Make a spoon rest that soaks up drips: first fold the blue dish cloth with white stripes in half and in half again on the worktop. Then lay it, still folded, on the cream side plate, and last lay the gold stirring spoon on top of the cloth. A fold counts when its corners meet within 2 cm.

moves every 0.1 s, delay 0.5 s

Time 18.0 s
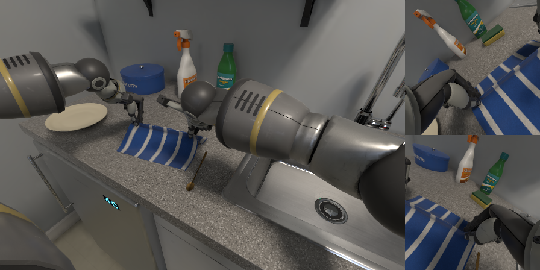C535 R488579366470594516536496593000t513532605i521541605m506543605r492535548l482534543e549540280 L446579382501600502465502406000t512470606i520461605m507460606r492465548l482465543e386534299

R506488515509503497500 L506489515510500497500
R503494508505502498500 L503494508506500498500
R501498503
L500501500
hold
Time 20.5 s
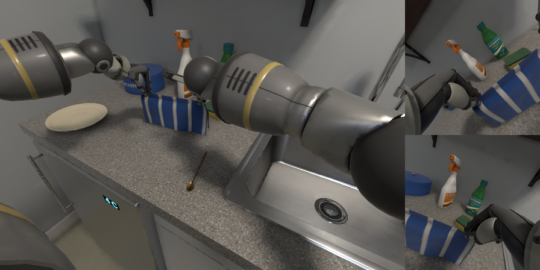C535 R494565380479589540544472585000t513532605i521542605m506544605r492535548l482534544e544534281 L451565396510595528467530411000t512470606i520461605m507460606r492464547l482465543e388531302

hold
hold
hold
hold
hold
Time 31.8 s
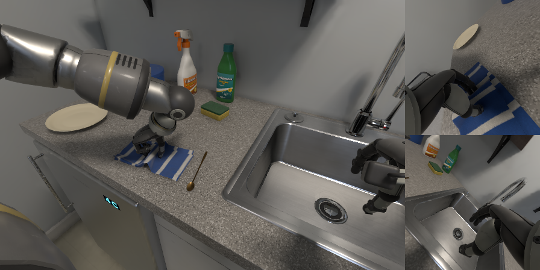C535 R554558296506598517535482592051t512507604i520571605m506571605r492534555l482532550e613524226 L460593354500600500595500470025t512482605i520445605m505444605r492466556l482468550e416516321

Lt500493500i500506500m500505500
Lt500493500i500506500m500505500
L498503500t500493499i500506499m500505500
Lt500492499i500506498m500506500
L499503499t501496499i500503499
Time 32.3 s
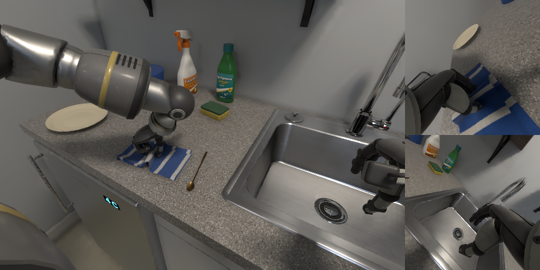C535 R554558296506598517535482592051t512507604i520571605m506571605r492534555l482532550e613524226 L460593354500600500595500470011t512476605i520452606m505452605r492466556l482468550e416516321

Lt502484495i498506497m499506496r500500499
Lt503472489i495511495m498511493r500500497l500500498
Lt504465483i493515492m498514490
L499503500m498514491l501500498
Li493513493r500500498l501499498
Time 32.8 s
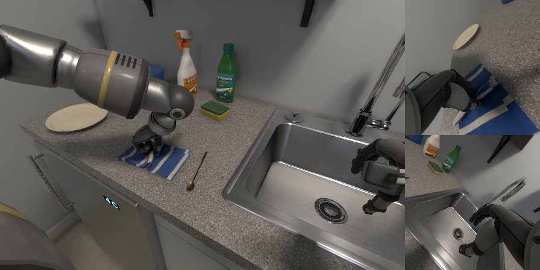C535 R554558296506598517535482592051t512507604i520571605m506571605r492534555l482532550e613524226 L459593354500600500595500470001t512472606i521460605m506458606r492466556l482468550e416516320

Lr500500498
Li493514493r500500498l500500498
Lr500500498l500500498
L500497500500500500500r500500498
L500492500r500500498l500499498
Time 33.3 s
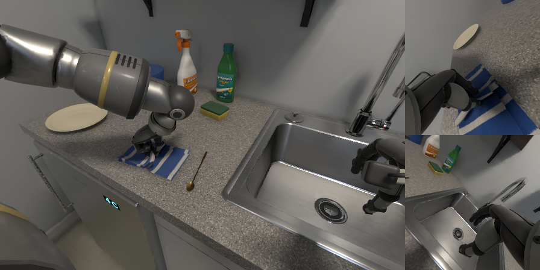C535 R554558296506598517535482592051t512507604i520571605m506571605r492534555l482532550e613524226 L460593354500600500595500470000t512470605i521460605m505459605r492467552l483467547e416516320

L500483499r500499498
L501473498
L501467499l500499499
L502466499r499499499e498483493
L503466499e503475492
L504465498e507468491
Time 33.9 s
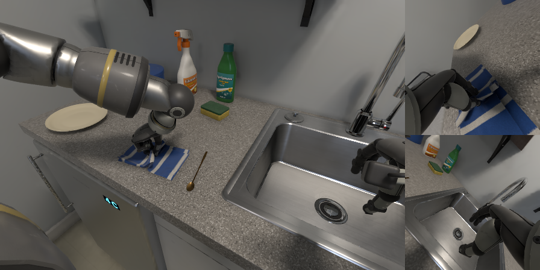C535 R554558296506598517535482592051t512507604i520571605m506571605r492534555l482532550e613523226 L459590354500600500595500470000t512470605i521461605m505459605r492467549l482466544e415515319

L503470498r500499499e508472490
L502478499e506481493
L502489501499499501500r500499499e503489496
hold
L500498499500500500500
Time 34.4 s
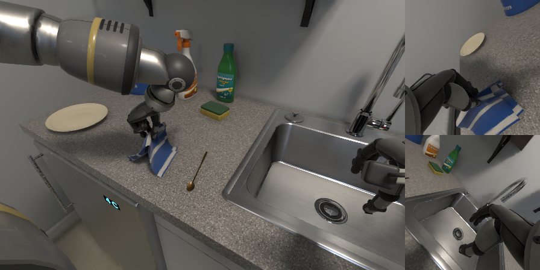C535 R555558296506598517535482592051t512507604i520571605m506571605r492534555l482532550e613523226 L461573354500600501595500470000t512470605i521461605m505459605r491465548l482465543e415504315

hold
hold
hold
hold
hold
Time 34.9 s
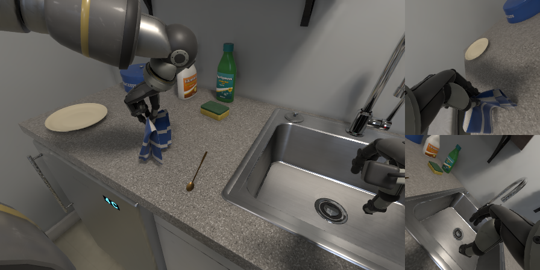C535 R554558296506598517535482592051t512507604i520571605m506571605r492534555l482532550e613523226 L461565353500600500596500471000t512470605i521461605m505459605r491464547l482465543e416498313

hold
hold
hold
hold
hold
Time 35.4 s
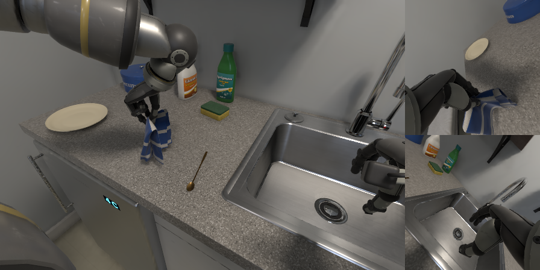C535 R554558296506598517535482592051t512507604i520571605m506571605r492534555l482532550e613524226 L462565353500600500595500470000t512470605i521461605m505459605r491464547l482465543e416498313

hold
hold
hold
hold
hold
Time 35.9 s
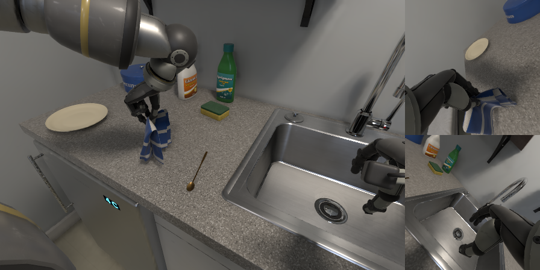C535 R554558296506598517535482592051t512507604i520571605m506571605r492534555l482532550e613524226 L462565353500600500595500470000t512470605i521461605m505459605r491464547l482465543e416498313

hold
hold
L492505503499500498500
L483510506499500496500
L473513510498500494500
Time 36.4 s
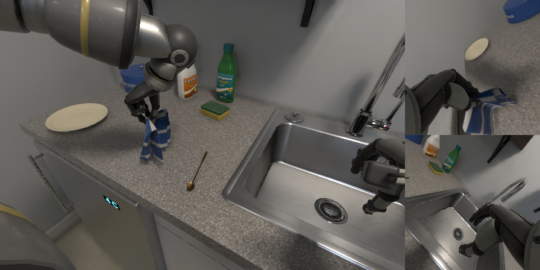C535 R554558296506598517535482592051t512507604i520571605m506571605r492534555l482532550e613524226 L462565353500600500595500470000t512470605i521461605m505459605r491464547l482465543e416498313

L467513511498501493500
L464513512498500493500
L463513512498500493500
L465515512498500493500
L467518511498500493500
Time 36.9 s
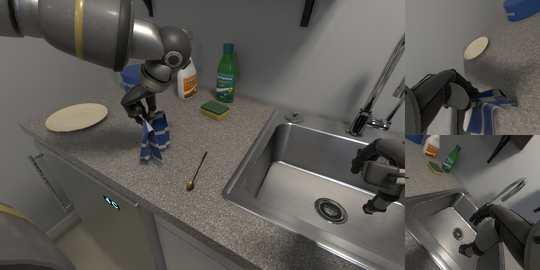C535 R554558296506598517535482592051t512507604i520571605m506571605r492534555l482532550e613524226 L457567355504600499595496470000t512470605i521461605m505459605r491464547l482465543e409502311

L469521510498500493500
L470523509498500493500
L471524509498500493500
L472523509498500494500
L476520507498500495500
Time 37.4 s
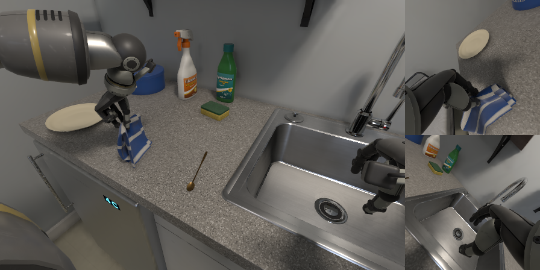C535 R554558296506598517535482592051t512507604i520571605m506571605r492534555l482532550e613524226 L439575361517598495594482470000t512470605i521461605m505459605r491464547l482465543e393517304

L482515506499500496500
L490508504500500497500
L497503501500500499500
hold
hold
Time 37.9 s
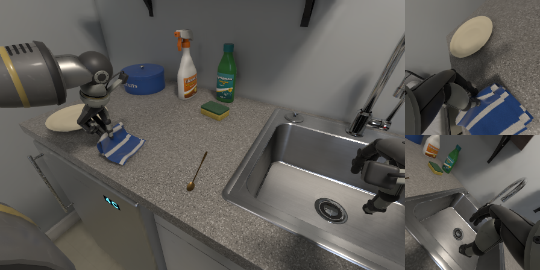C535 R554558296506598517535482592051t512507604i520571605m506571605r492534555l482532550e613524226 L423587365529595490591469471000t512470605i521461605m505459605r491464547l482465543e385533298

hold
hold
L500499500
hold
hold
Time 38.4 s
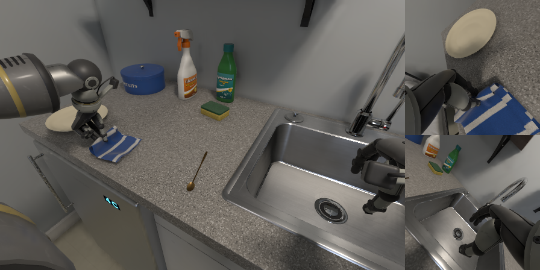C535 R554558296506598517535482592051t512507604i520571605m506571605r492534555l482532550e613524226 L420590367533594490590466471000t512470605i521461605m505459605r491464547l482465543e384536297

hold
Lt504470486i495511495m499511493r500500501l500500501
Lt503486494i498499499m500499497r500501503l500500502
L501499500t501505499i500485501m500485500r500502507l501502506
Lt502512500i501482501m501482501r500501505l500501504
L500500500t501516500i500481499m500482501
Lt500510500i500489499m500491500r500500502l500500501
Lt500504500m500497500l500500501
